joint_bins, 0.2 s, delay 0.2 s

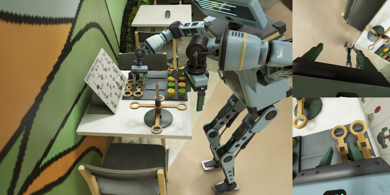R joints 86 60 -87 70 -49 53 -86, 547 -369 789, 20 64 -74, 95 -31 -1, 54. L joints 4 132 33 102 129 -88 31, 435 350 1177, 0 0 -100, 0 -100 0, 110. Torso joints 433. Base. Camera 726 1023 1749, -12 -78 -61, -98 20 -5

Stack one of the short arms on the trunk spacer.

122 123 130 120 130 127 121 124 128 128 128 128 128 128 128 255 128 128 128 128
